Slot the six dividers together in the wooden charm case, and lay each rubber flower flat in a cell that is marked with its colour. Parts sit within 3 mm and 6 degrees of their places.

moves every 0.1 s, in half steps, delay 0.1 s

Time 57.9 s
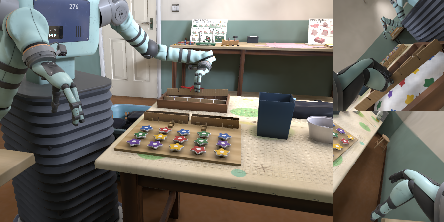C519 R449545389500600500577500436081t513490603i518589604m503589605e384557409 L537572550487592462524540589000t512461602i518456605m504452605e480530585

L497492499502498503500
L496494500501496502500e495506499
L493496500500496500500
L493498500t503473483
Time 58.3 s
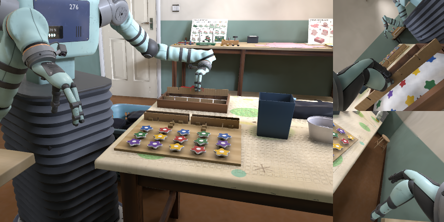C519 R449545389500600500577500436081t513490603i518589604m503589605e384557409 L537572550486592463520539590000t512461602i518456605m504452605e480530585

L496500500499498498500
hold
L497498499499500498500
L498498501
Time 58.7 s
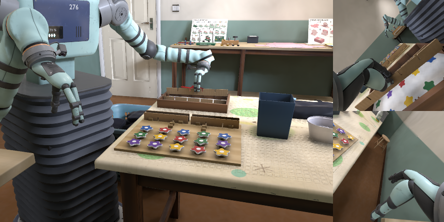C519 R449545390500600500577500436081t513490603i518589604m503589605e384557409 L537572550487592462520539590000t512461601i518456605m504452605e479531585

L499498505
L500496507
L500496507501500497500
L497498502
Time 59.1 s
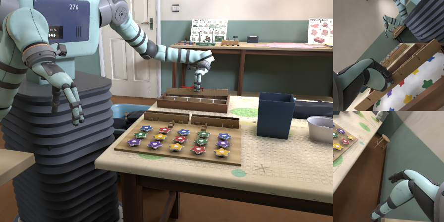C519 R449545389500600500577500436081t513490603i518589604m503589605e384557409 L537572551488592462520540590000t512461601i518456605m503452605e479530585

hold
L495498496
L495498496499500498500
hold
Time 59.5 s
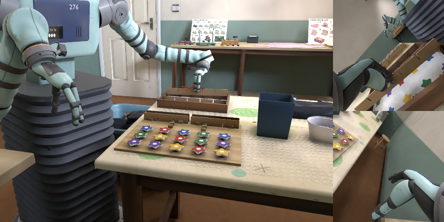C519 R449545389500600500577500436081t513490603i518589604m503589605e384557409 L537573550488592462520539590000t512461601i518456605m503452605e478531585

hold
hold
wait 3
L499498498500502500500
hold
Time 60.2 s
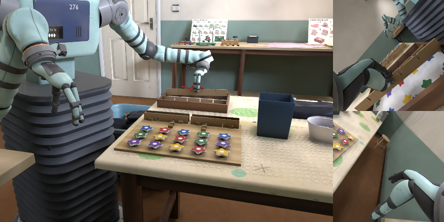C519 R449545390500600500577500436081t513490603i518589604m503589605e384557409 L537573550489592462521540589000t512461601i518456605m503452605e478531585

L497500499
L497500499499500503500
L497500499
L497500499501500502500
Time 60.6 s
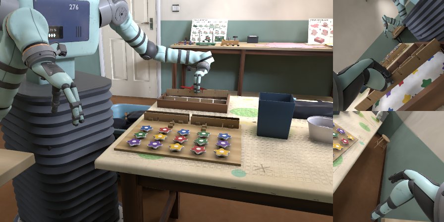C519 R449545390500600500577500436081t513490603i518589604m503589605e384557409 L537574550487591462521540589000t512461601i518456605m503452605e479531584

L498500501t503474484i497521489m501514492
L500498500
hold
hold
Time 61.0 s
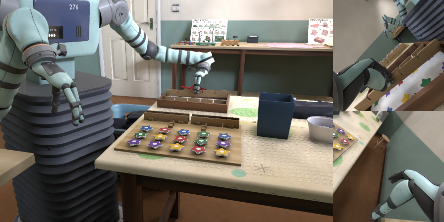C519 R449545389500600500577500436081t513490603i518589604m503589605e384557409 L537574550487592462520540589000t512461601i518456606m505452605e480531584

L497498502501498502500
L498498501
L499498498
L499498498500502500500
L497500499
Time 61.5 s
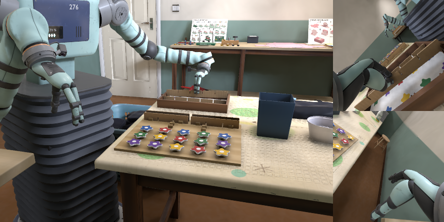C519 R449545390500600500577500436081t513490603i518589604m503589605e384557409 L537575550486592462519540590000t512461602i519456606m505452605e480531584

hold
hold
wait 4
L500500500501500502500
L500502500500500504500
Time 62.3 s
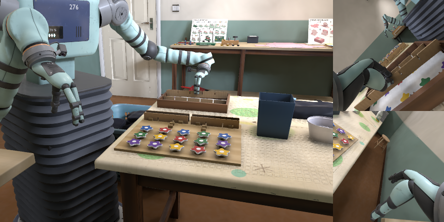C519 R449545390500600500577500436081t513490603i518589604m503589605e384557409 L537575550486592463519540590000t512461602i519456606m505452605e480531584

L500502500
L498502501501500502500
L497502499
L497502499501500502500
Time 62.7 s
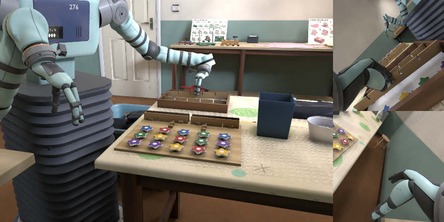C519 R449545389500600500577500436081t513490603i518589604m503589605e384557409 L537576550484591463519540590000t512461602i519456606m505452605e481531583

L497504499i497520489m499515491
L497504499
L497504499
L497504499
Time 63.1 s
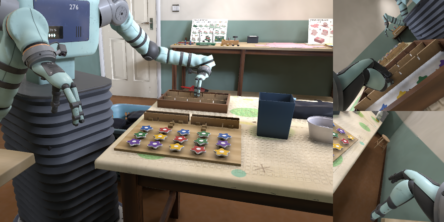C519 R449545390500600500577500436081t513490603i518589604m503589605e384557409 L537578550483591463518540590000t511461602i518456605m503452605e482532582

L497504499m501514492
L498502501
L498500501
L497500499
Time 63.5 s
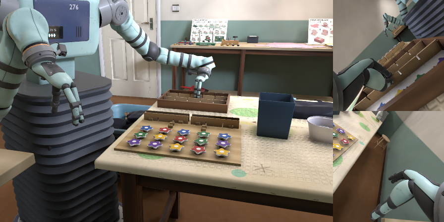C519 R449545390500600500577500436081t513490603i518589604m503589605e384557409 L537579550483591463518540590000t511461602i518456605m504452605e482532582

hold
hold
hold
Lt501486493i499511495m500508496
Lt500501500i500501500m500501500
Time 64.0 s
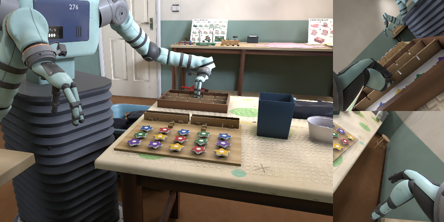C519 R449545389500600500577500436081t513490603i518589604m503589605e384557409 L537580550483591463518540590000t511461602i518456606m503452605e482532582

Li500499500m500499500
Lt500501500i499499500m500499500
Lt500501500i500499500m500498500
Lt500503500i500498499m500498499
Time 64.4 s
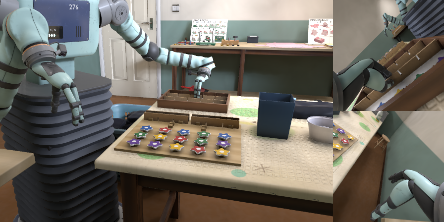C519 R449545389500600500577500436081t513490603i518589604m503589605e384557409 L537580550483591463518540590000t511463602i518453606m503449605e482532582

Lt500504500i500497499m500497499
Lm500498500
Lt500503501i500496500m500500501
Lt501504501m500502500
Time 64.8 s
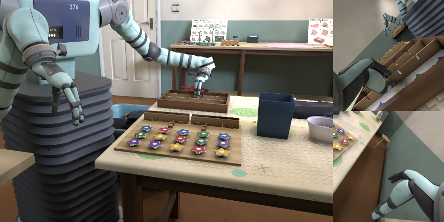C519 R449545390500600500577500436081t513490603i518589604m503589605e384557409 L537580550483591463518540590006t511467602i518450605m503447605e482533581

Lt501504502m500502500
Lt501504502
L497492499
L497484499t501502501
L497476499
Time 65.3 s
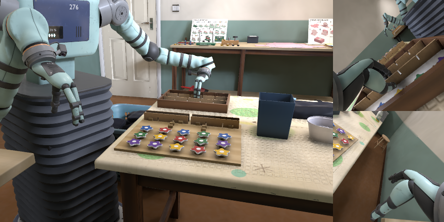C519 R449545390500600500577500436081t513490603i518589604m503589605e384557409 L537579550483591463518540590011t512472604i518448605m503449605e482532582

L497470499
L497474499
L497486499
hold
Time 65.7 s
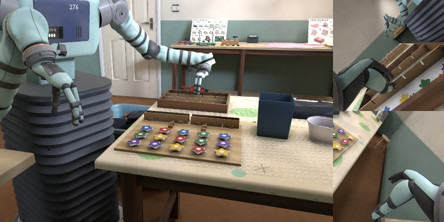C519 R449545390500600500577500436081t513490603i518589604m503589605e384557409 L537574550483591463518540590012t513473605i518448605m503449605e481530584

hold
L500486484503500498500
L501476465505500497500
L501476449507502496500
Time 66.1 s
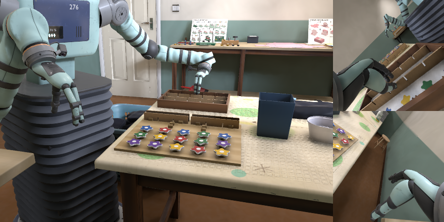C519 R449545390500600500577500436081t513490603i518589604m503589605e384557409 L537573547484592465519538591012t513473605i518448605m503449605e480530584

L501480437509502495500
L504486431510500494500
L505492428510500494500e513520474
L504494426510502494500
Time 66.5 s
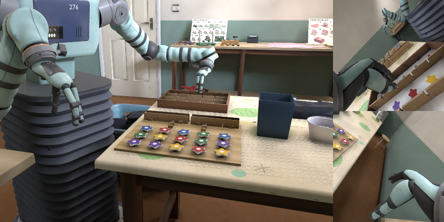C519 R449545389500600500577500436081t513490603i518589604m503589605e384557409 L538570534487595472521530593012t513473605i518448605m503449605e482533581

L503494425510502494500
L505494424509500495500
L505496424509500495500
L505496424510502494500
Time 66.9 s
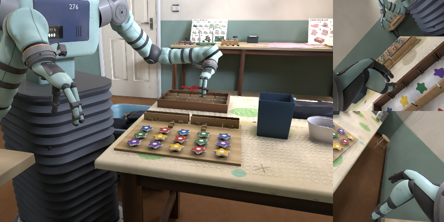C519 R449545389500600500577500436081t513490603i518589604m503589605e384557409 L540570517490598480523522595012t513473605i518448605m503449605e487536574

L506496423510502494500
L506496423510500494500e530514453
L506496425510500494500
L504494426510502494500
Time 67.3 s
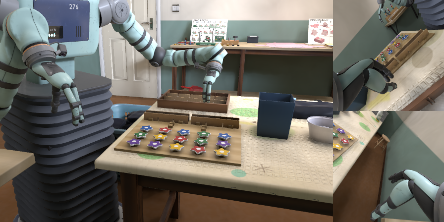C519 R449545389500600500577500436081t513490603i518589604m503589605e384557409 L542570500493599489524512596012t513473605i518448605m503449605e494538565

L504494426509502492500
L503496425508500493500
L501498426509500495500
L503504429509502495500
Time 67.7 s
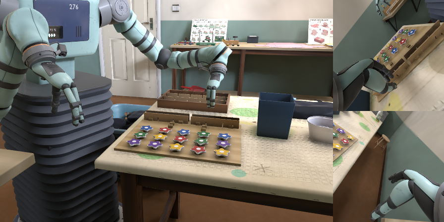C519 R449545389500600500577500436081t513490603i518589604m503589605e384557409 L543570484498600497526504597012t513473605i518448605m503449605e501538554

L504510435e515510438
L501514453501500497500
L499512470
R497496502 L499504487
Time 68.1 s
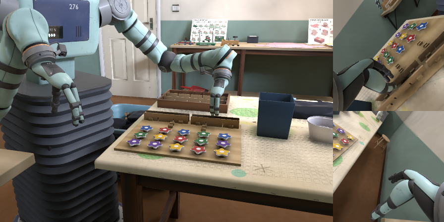C519 R449545389500600500577500436081t513490603i518589604m503589605e384557409 L544573471499600501526500596012t513473605i518448605m503449605e503540544

L498498497
hold
hold
hold
L498500501
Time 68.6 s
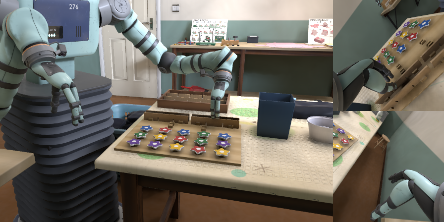C519 R449545390500600500577500436081t513490603i518589604m503589605e384557409 L544574470500600500526500596012t513473605i518448605m503449605e503540543

L498504501
L498506501
L498508501
L497508502
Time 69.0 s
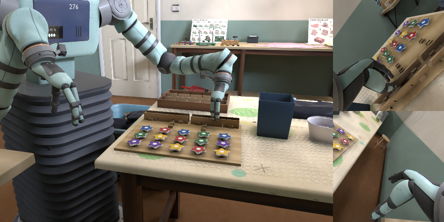C519 R449545389500600500577500436081t513490603i518589604m503589605e384557409 L545576470500600500526500596012t513473605i518448605m503449605e503541543

L497506502
L497506499
L497508499
L498506501
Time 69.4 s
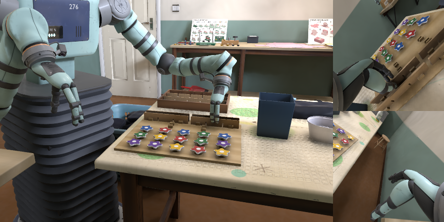C519 R449545390500600500577500436081t513490603i518589604m503589605e384557409 L544578470500600500526500596012t513473605i518448605m503449605e502542543

L498500501
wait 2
Lt500498500i500501500m500501500
Lt500494500i500505500m500505500
hold
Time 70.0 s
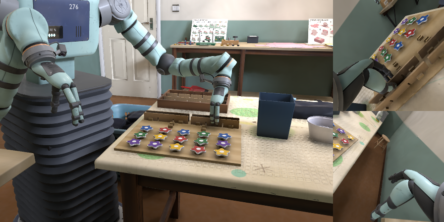C519 R449545390500600500577500436081t513490603i518589604m503589605e384557409 L544579470500600500526500596010t513472605i518449605m503449605e502542543

Lt500495500i500505500m500505500
Lt500495500i500506500m500505500
Lt500498500m500503500
Lt501490496i499505497m500502498
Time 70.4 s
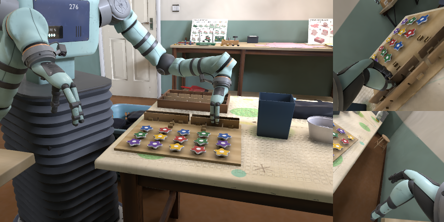C519 R449545390500600500577500436081t513490603i518589604m503589605e384557409 L544579470500600500526500596000t513468605i518455606m503455606e502542543

Lt502482492i498509495m501504497
Lt503477489i498512493m501506496
Lt502480491
Lt502480491i500514494m500507497
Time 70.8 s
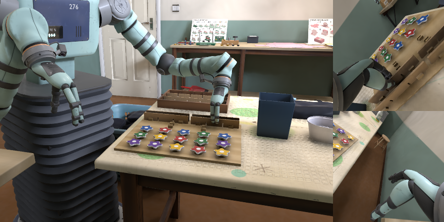C519 R449545390500600500577500436081t513490603i518589604m503589605e384557409 L544579470500600500526500596000t512465604i515455605m504455605e502542543

Lt503480491
L497494499
L500488500
L500482500
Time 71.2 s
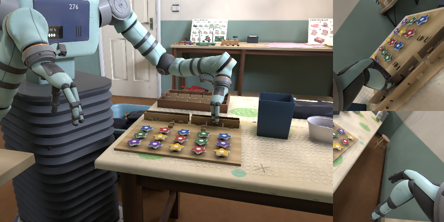C519 R449545390500600500577500436081t513490603i518589604m503589605e384557409 L544578470500600500526500596000t512465604i514455605m503455605e502541543

L497476499
L497470499
L500464500
L501462509500498500500
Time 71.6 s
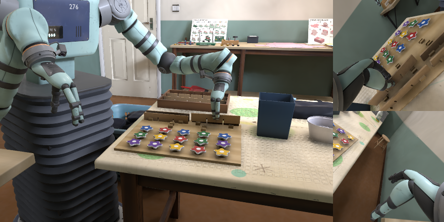C519 R449545389500600500577500436081t513490603i518589604m503589605e384557409 L545573470500600500526500596000t512465604i514455605m503455605e504539544

L499464519500496500500
L503474533500486500500e494498526
L507486544498474501500
L507494549497466499500
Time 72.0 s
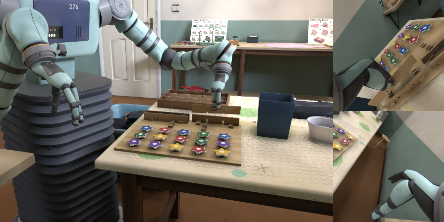C519 R449545389500600500577500436081t513490603i518589604m503589605e384557410 L545567476500600500518500598000t512465604i514455605m503455605e503538551

L507496552499464498500t502480491i502515493
L506496550499464498500
L505498548499464498500i500513494
L505498548497466499500i497509496m500508496
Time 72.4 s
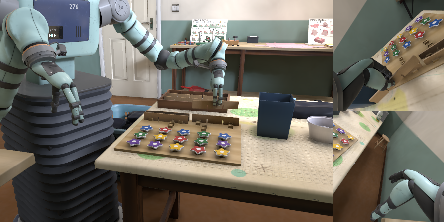C519 R449545390500600500577500436081t513490603i518589604m503589605e384557410 L547567487501600499491501600000t512466604i521457605m503454606e495540561

L506496550497466499500e464508530
L506496550500464500500i499511495
L505496548500464500500
L504496546499466498500
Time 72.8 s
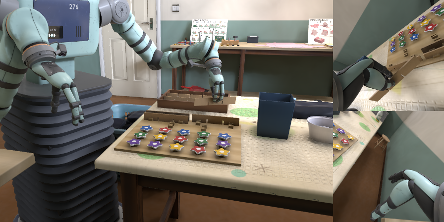C519 R449545390500600500577500436081t513490603i518589604m503589605e384557409 L549567498502600498464503593000t512465604i518456605m502454605e487541568

L504498546499466498500e465510515
L504498546499464498500
L505496548499464498500
L506496550499464498500
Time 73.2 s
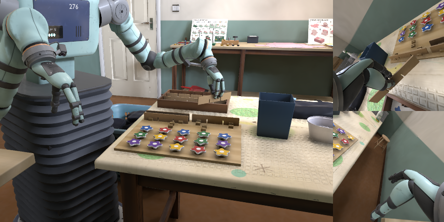C519 R449545390500600500577500436081t513490603i518589604m503589605e384557409 L550567507503600497443504582000t512465604i518455605m502455605e481542571

L506496550499464498500
L506496550500466500500
L505496548500466500500e475510501
L506496547499464498500
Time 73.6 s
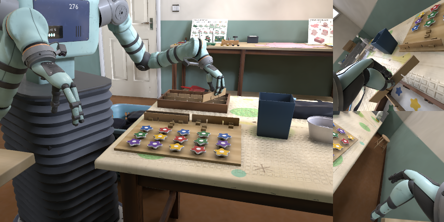C519 R449545390500600500577500436081t513490603i518589604m503589605e384557409 L552567518504600497423505564000t512465604i518455605m502455605e475543575

L506498547499464498500
L505500548499466498500
L506502547499466498500
L505506541502472499500
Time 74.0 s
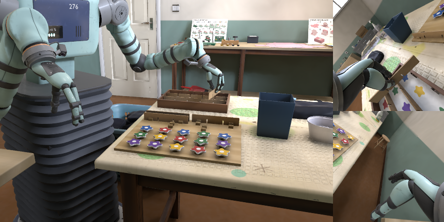C519 R449545390500600500577500436081t513490603i518589604m503589605e384557409 L554567530506600497408507538000t512465604i518455605m502455605e468546574

L501512530502482499500
L500510516500490500500
hold
hold
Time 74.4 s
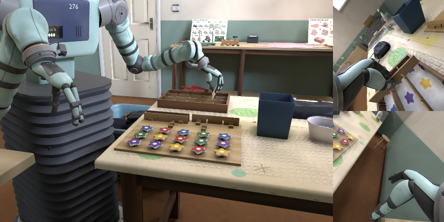C519 R449545390500600500577500436081t513490603i518589604m503589605e384557409 L555570536506600498404506526000t512465604i518455605m502455605e466547573

hold
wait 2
L498498501502500496500
L497500502503502494500
L497500502501502495500
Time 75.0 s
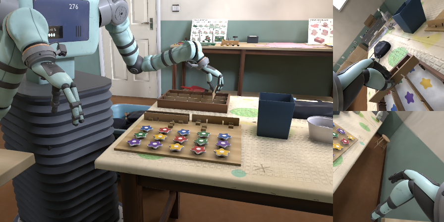C519 R449545390500600500577500436081t513490603i518589604m503589605e384557409 L555570536508600499404508526000t512465604i518455605m502455605e465547573

L497500502501502495500
L497502502503500494500
L497502502503500494500
L497502499
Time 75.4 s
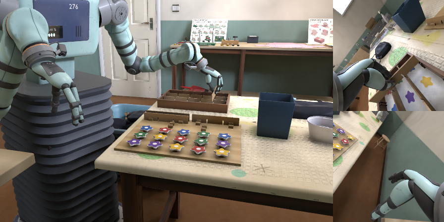C519 R449545390500600500577500436081t513490603i518589604m503589605e384557409 L555571536512599501404512527000t512465604i518455605m502455605e462548573

L497500499503500498500
L497500499505500497500
L496500498505500497500
L499498498503498501500t503480491m502508495
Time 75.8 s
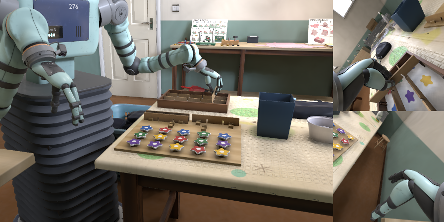C519 R449545390500600500577500436081t513490603i518589604m503589605e384557409 L555572536514599504405513528000t512465604i518455605m502455605e462548572

L499498498500496500500
L499498498502494499500
L498496501502494499500
L498496501
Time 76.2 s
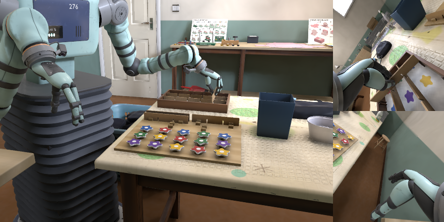C519 R449545390500600500577500436081t513490603i518589604m503589605e384557409 L555572536514599505404512525000t512465604i518456605m504455605e462549571

L497498499500502500500
L497498499502504499500
L498498501502504499500
hold
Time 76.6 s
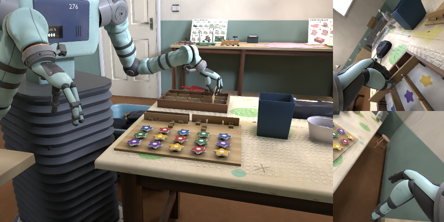C519 R449545390500600500577500436081t513490603i518589604m503589605e384557409 L555572536515599506404513526000t512465604i518456605m504455605e462549571

hold
hold
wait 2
L497498499498500501500
L497500499498498504500
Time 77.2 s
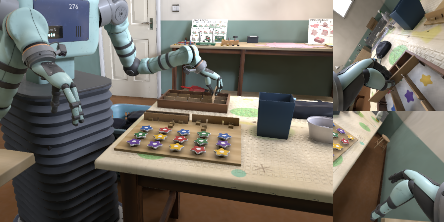C519 R449545390500600500577500436081t513490603i518589604m503589605e384557409 L555573536514599505404513526000t512465604i518456605m504455605e462549571

L498500501498498504500
L500498500498498504500
L497498499t504480491m500509495
L497500499497500499500
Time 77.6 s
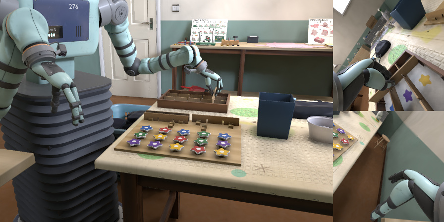C519 R449545390500600500577500436081t513490603i518589604m503589605e384557409 L555573536511599504404510525000t512465604i518456605m504455605e463549571

L498500501496500500500
L498500501496500500500
hold
L498498501498502501500
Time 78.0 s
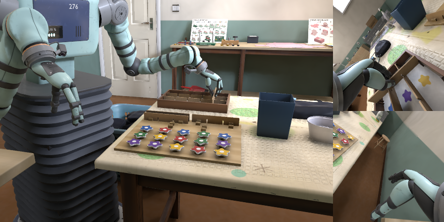C519 R449545390500600500577500436081t513490603i518589604m503589605e384557409 L555574536511599501404511525000t513465604i518456605m504455605e462549571

L500498500
L500498500500502500500
L499498498
L497500499
